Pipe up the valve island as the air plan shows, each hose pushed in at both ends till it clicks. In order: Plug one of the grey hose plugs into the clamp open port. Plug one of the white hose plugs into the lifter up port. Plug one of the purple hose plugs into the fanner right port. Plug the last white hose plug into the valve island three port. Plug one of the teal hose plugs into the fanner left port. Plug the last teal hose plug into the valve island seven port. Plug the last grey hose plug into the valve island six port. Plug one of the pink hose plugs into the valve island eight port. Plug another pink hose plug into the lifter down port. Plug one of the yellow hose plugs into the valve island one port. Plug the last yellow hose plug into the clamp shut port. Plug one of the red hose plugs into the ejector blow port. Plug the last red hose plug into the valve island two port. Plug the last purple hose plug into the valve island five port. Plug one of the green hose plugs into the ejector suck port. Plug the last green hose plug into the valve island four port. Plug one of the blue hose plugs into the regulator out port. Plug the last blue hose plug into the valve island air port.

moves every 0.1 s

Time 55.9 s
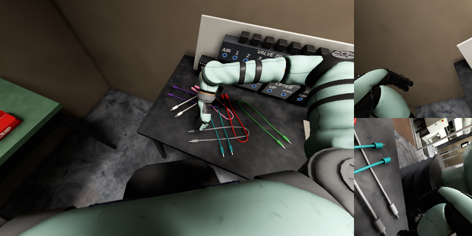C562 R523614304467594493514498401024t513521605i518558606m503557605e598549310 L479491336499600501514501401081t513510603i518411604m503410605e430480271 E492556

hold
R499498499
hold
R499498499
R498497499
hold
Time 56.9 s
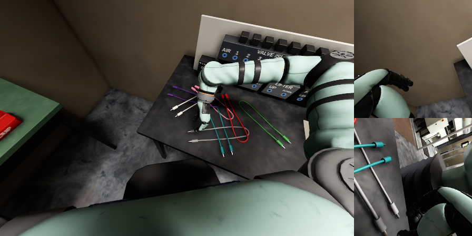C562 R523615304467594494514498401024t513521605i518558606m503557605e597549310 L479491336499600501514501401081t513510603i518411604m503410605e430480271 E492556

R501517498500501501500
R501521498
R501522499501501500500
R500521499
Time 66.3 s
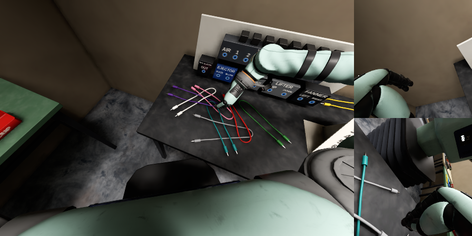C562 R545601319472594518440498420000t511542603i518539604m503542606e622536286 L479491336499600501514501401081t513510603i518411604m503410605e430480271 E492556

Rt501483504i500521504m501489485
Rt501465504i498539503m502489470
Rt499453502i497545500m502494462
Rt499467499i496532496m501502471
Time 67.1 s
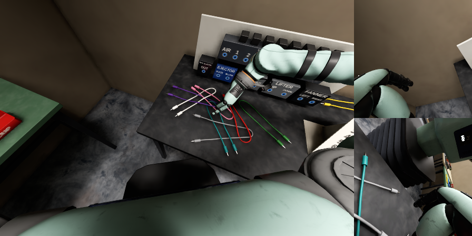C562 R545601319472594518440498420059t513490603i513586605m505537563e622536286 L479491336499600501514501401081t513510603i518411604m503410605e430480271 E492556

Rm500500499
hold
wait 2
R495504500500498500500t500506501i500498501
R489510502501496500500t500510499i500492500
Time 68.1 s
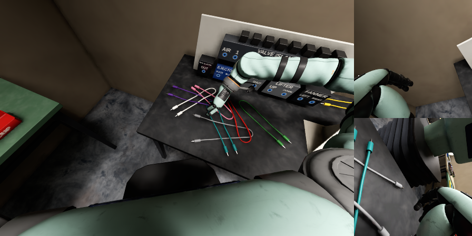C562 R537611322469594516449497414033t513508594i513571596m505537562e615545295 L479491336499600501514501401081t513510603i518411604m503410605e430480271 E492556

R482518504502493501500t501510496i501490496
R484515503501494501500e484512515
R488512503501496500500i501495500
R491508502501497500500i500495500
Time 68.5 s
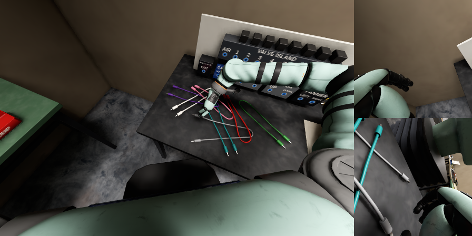C562 R530618324466593514457498410019t514517590i514561592m505537562e609551301 L479490336499600501514501401081t513510603i518411604m503410605e430480271 E492556

R494503500
R498500499t500501500i500498500
Rt500502500
Ri501497499
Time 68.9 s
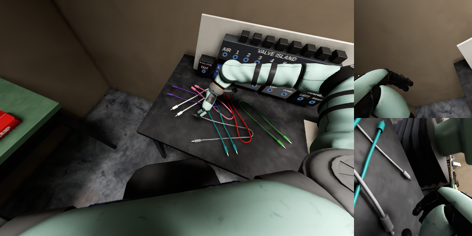C562 R529620324466593514458498409015t514519590i514558592m505537562e608552302 L479490336499600501514501401081t513510603i518411604m503410605e430480271 E492556

Ri500501500
Rt500501500i500501500
R499499499
R498503499
R497507499
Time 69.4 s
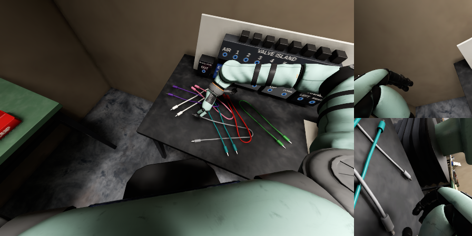C562 R529621324466593514458498409014t514521590i514558591m505537562e607552302 L479490336499600501514501401081t513510603i518411604m503410605e430480271 E492556

R497511500
R497515500
R497517499
R498516499
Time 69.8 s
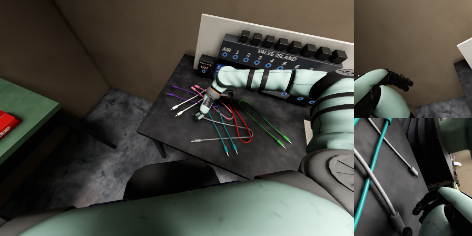C562 R527627325466593514458498409014t514521590i514558591m505537562e605557303 L479490336499600501514501401081t513510603i518411604m503410605e430480271 E492556

R499512499
R499508498
hold
hold
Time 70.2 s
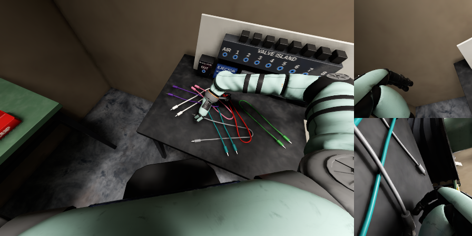C562 R527632325466593514458498409014t514521590i514558591m505537562e605560303 L479490336499600501514501401081t513510603i518411604m503410605e430480271 E492556

hold
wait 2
R499499499
R500500499
R500500499
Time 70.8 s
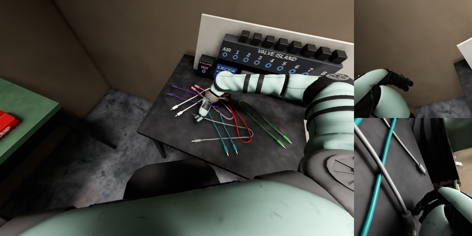C562 R527632325466593514458498409014t514521590i514558591m505537562e605560303 L479490336499600501514501401081t513510603i518411604m503410605e430480271 E492556

hold
R499500499
hold
hold
R499499499
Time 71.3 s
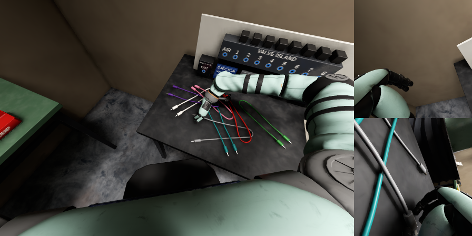C562 R527633325466593514458498409014t514521590i514558591m505537562e604560303 L479490336499600501514501401081t513510603i518411604m503410605e430480271 E492556

R499500499
R500500499
R500500499
hold
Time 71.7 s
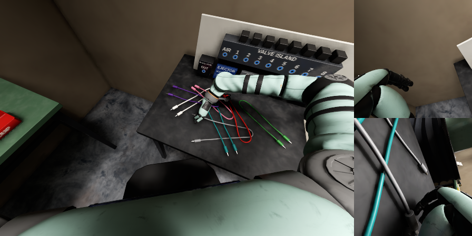C562 R527633325466593514458498409014t514521590i514558591m505537562e604561303 L479490336499600501514501401081t513510603i518411604m503410605e430480271 E492556

R499499499
R499500499
hold
hold
R499500499
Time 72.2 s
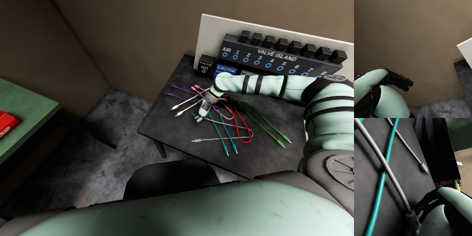C562 R527634325466593514458498409014t514521590i514558591m505537562e604561303 L479490336499600501514501401081t513510603i518411604m503410605e430480271 E492556

hold
R500498499
hold
R499499499
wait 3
Rt501503500i500497501
Rt500505500i500496501
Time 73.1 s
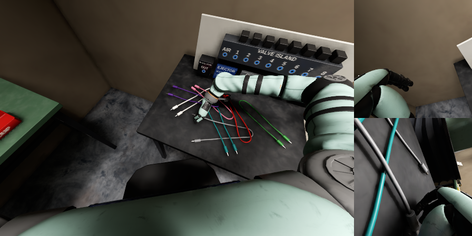C562 R527634325466593514458498409012t514522590i514557591m505537562e604561303 L479490336499600501514501401081t513510603i518411604m503410605e430480271 E492556

Ri500496500
Rt500503500i500495500
Ri501495500
Rt501502500i501495500
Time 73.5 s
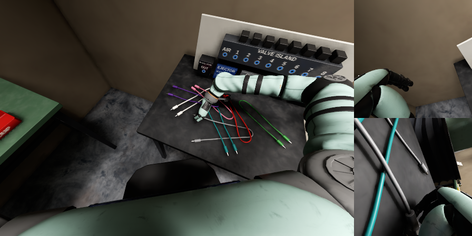C562 R527634325466593514458498409005t514526591i515551591m505537562e604561303 L479490336499600501514501401081t513510603i518411604m503410605e430480271 E492556

Rt500502500i500495500
Rt500498500i499500500
Rt500502498i500497498m500500499
Rt501506497i501494497m500500497
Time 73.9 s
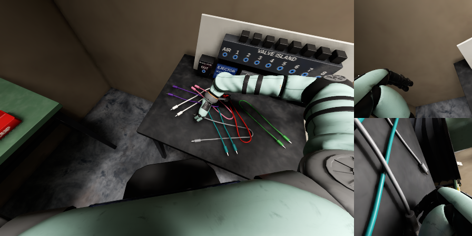C562 R527634325466593514458498409004t514526590i515549591m505537562e604561303 L479490336499600501514501401081t513510603i518411604m503410605e430480271 E492556

Rt501509496i501493496
R499499499t501504498i501496498m500500497
Rt500503499i500497499m500500497
R499499499i500497500
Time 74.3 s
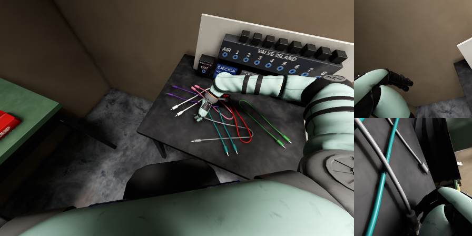C562 R527634325466593514458498409003t515527590i515549590m505537558e604561303 L479490336499600501514501401081t513510603i518411604m503410605e430480271 E492556

R499500499m500500497
hold
Rt501505499i501496499m500500498
Rt501506498i501495498m500500498
Rt501507498
R500500499t501508497i501494497m500501498
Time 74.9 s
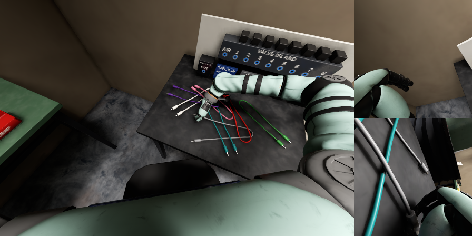C562 R527634325466593514458498409003t514527590i516548590m505537554e604561303 L479490336499600501514501401081t513510603i518411604m503410605e430480271 E492556

Rt501509497i501493497
R499498499
R499497499i501492497
R499496499t501507497i501493497
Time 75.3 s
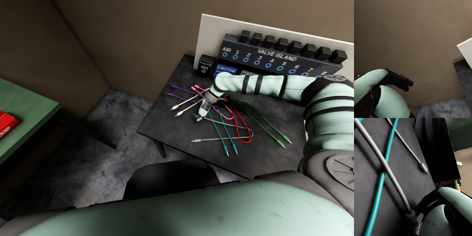C562 R527633325466593514458498409003t514528590i515548591m505538553e604561303 L479490336499600501514501401081t513510603i518411604m503410605e430480271 E492556

R500493499t501504498i501495498
R500491499t501503499i501496499
R499491499
R499491499
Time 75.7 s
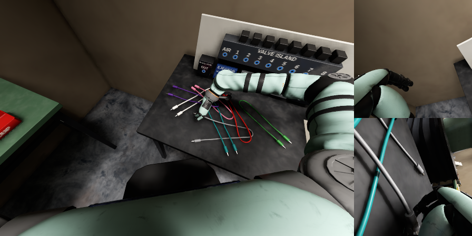C562 R527630325466593514458498409004t515527590i516549592m505538553e605560303 L479490336499600501514501401081t513510603i518411604m503410605e430480271 E492556

R500492499i500496498m500500501
R499493499500499500500
R499494499
R499495499
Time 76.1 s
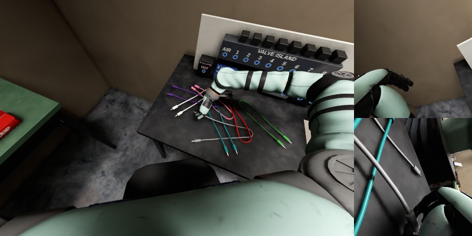C562 R527628325466593514459498409004t515527590i515549592m505538554e605558303 L479490336499600501514501401081t513510603i518411604m503410605e430480271 E492556

hold
hold
hold
hold
hold
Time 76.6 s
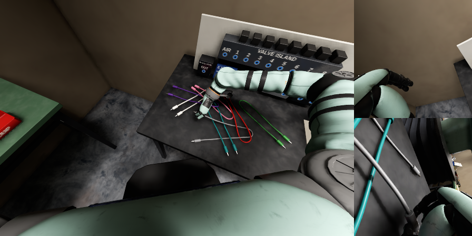C562 R527628325466593514459498409004t515527590i515549592m505538554e605558303 L479490336499600501514501401081t513510603i518411604m503410605e430480271 E492556

R500499498
hold
hold
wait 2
R499498499
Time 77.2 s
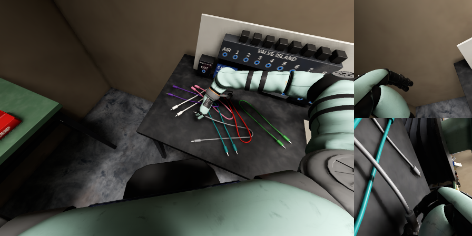C562 R527628325466593514459498409004t515527590i515549592m505538554e605558303 L479490336499600501514501401081t513510603i518411604m503410605e430480271 E492556

R499497499t500506497i501494496
R499496499t500508497i501493496
R499495499i501492496m500500499
R499495498t501508497
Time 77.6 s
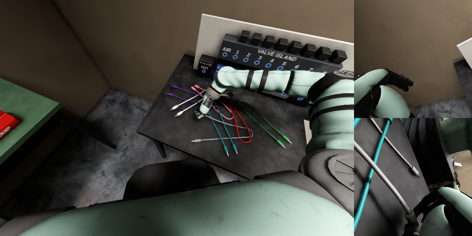C562 R527627325466593514459498409003t514527590i515548591m505538553e605558303 L479490336499600501514501401081t513510603i518411604m503410605e430480271 E492556

R500496498
R500497499
R499497499
hold
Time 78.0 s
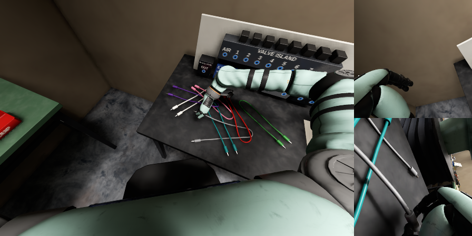C562 R527626324466593514459498409003t514527590i515548591m505538553e606557303 L479490336499600501514501401081t513510603i518411604m503410605e430480271 E492556

hold
hold
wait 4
R503493502501504500500
R507488504501508500500
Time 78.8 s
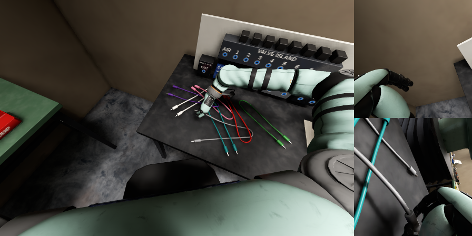C562 R529624325466593516455499411003t514527590i515548591m505538553e607556302 L479490336499600501514501401081t513510603i518411604m503410605e430480270 E492556

R510484505500511500500
R513482508500514501500
R516484509501515501500
R517489508501516501500
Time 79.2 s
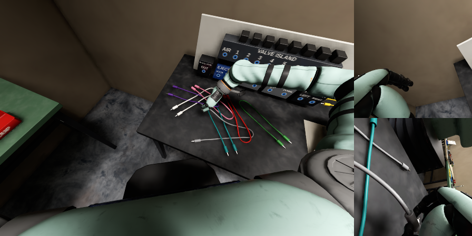C562 R535618330470592523437499422003t514527590i515548591m505538553e613551297 L479490336499600501514501401081t513510603i518411604m503410605e430480271 E492556

R517493508501516501500e513489486
R519496507501515500500
R521497506501515500500t501509496i502492495
R522498506501516500500t501508497i502492496
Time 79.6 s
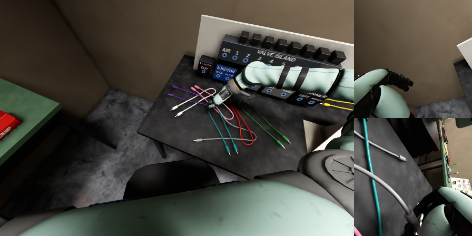C562 R545617334476592531420499440003t514527590i516548591m505538553e620547290 L479491336499600501514501401081t513510603i518411604m503410605e430480271 E492556

R523498506501515500500
R523498506501515501500
R523498506501516501500
R524498506501516500500
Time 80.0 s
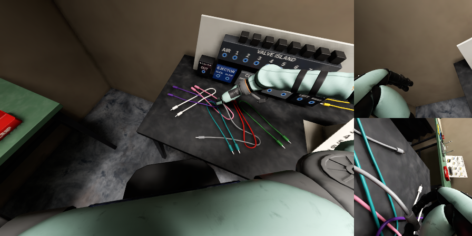C562 R556617338483591537408499461003t514527590i517548591m505538553e625544282 L479491336499600501514501401081t513510603i518411604m503410605e430480271 E492556

R524498507501515500500
R523498508501515500500
R521498509501515500500
R520498510501515500500
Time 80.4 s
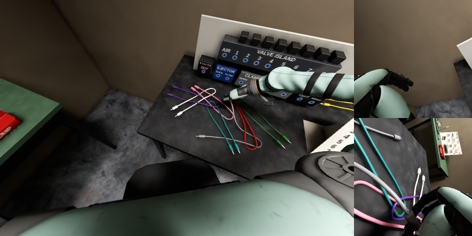C562 R566617342492591541401499484003t514527590i517548591m505538553e627541277 L479491336499600501514501401081t513510603i518411604m503410605e429480271 E492556

R519499511500516500500
R518500512500516500500
R518502513501515500500
R518503515501515500500e498498503 Le501502501
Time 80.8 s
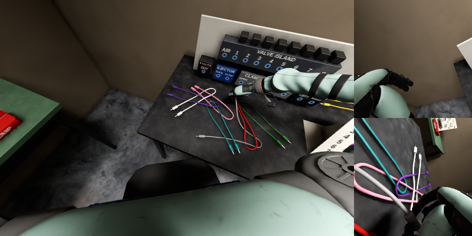C562 R576618349502591542400498508003t514527590i517548591m505538553e628540275 L479491336499600501514501401081t513510603i518411604m503410605e429480271 E492556

R517504516500516500500t502509496i500492495
R516504517500516500500t502508497i500493496
R514504515500514500500t502510496i501491495
R512504513501512499500t502512495i502490494
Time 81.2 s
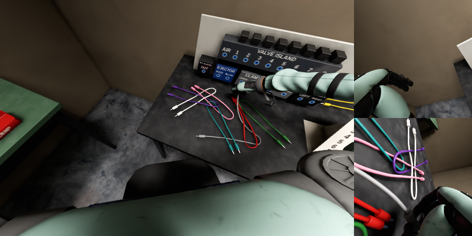C562 R582620355510591540404498528003t515527590i516548591m505538553e627539277 L479491336499600501514501401081t513510603i518411604m503410605e430480271 E492556

R510502510501509499500t502511496i502491495
R506501507500506500500t502511495i502490494
R503500503500504500500t501507497i500492496
hold
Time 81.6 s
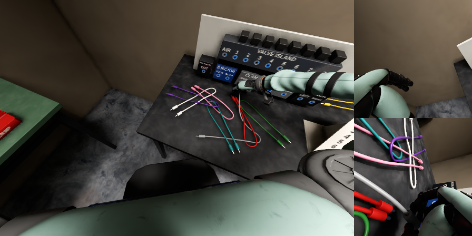C562 R586622359514591539408498538002t515528591i518548591m505538553e626539279 L479491336499600501514501401081t513510603i518411604m503410605e430480271 E492556

Rt502507497
hold
hold
R499498499
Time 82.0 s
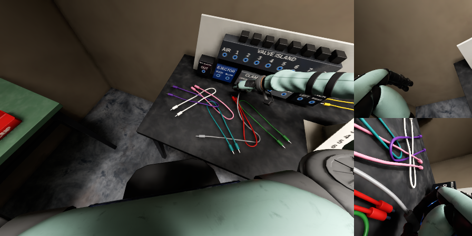C562 R586622359515591540408498538003t515527591i515548591m505538553e626539279 L479491336499600501514501401081t513510603i518411604m503410605e430480271 E492556

hold
hold
hold
hold
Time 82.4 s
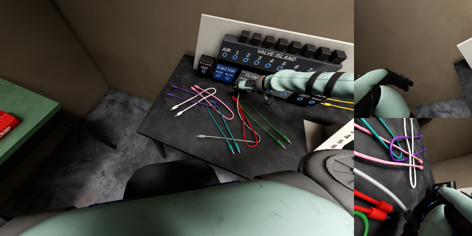C562 R586622359515591540408498538003t516527591i515548591m505538553e626539279 L479491336499600501514501401081t513510603i518411604m503410605e430480271 E492556

hold
hold
hold
hold
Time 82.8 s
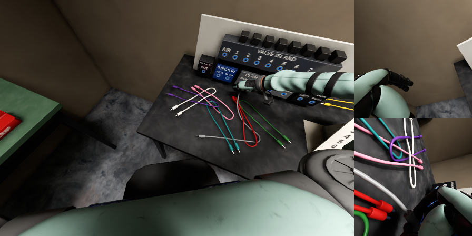C562 R586622359515591540408498538003t516527591i515547591m505538553e626539279 L479491336499600501514501401081t513510603i518411604m503410605e430480271 E492556

hold
hold
hold
hold
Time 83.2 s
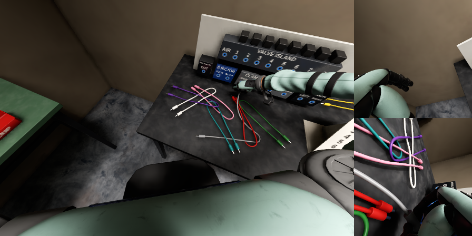C562 R586622359515591540408498538003t516527591i515547591m505538553e626539279 L479491336499600501514501401081t513510603i518411604m503410605e430480271 E492556

hold
hold
hold
R499498499
R500499501498500500500
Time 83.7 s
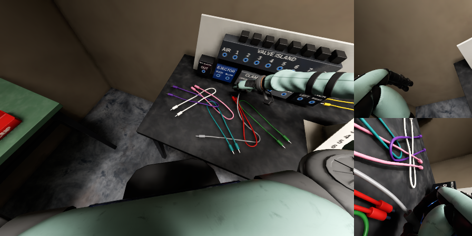C562 R586622359515591539408498538003t516527591i515547591m505538553e626539279 L479491336499600501514501401081t513510603i518411604m503410605e430480271 E492556

R502499504496500501500
R504499508495501502500
R504500510494501503500
R504500510494501503500t500509496
